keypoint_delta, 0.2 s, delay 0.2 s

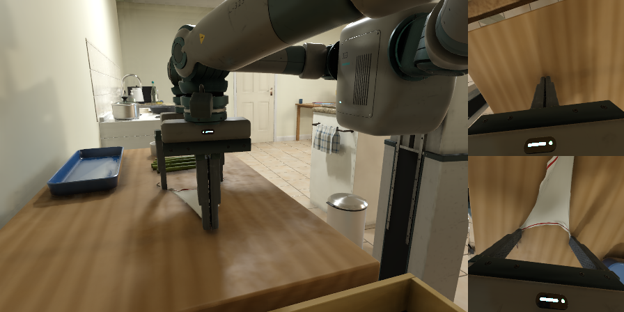R -106 221 649, 0 100 -1, -94 0 -35, 127. L -43 213 419, 0 100 2, -98 0 -20, 2. Base. Camera 235, 0 24 97, 100 2 0

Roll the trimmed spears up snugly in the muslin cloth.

R499505501505499504497500501 L502501492496500498505500500 B500500500
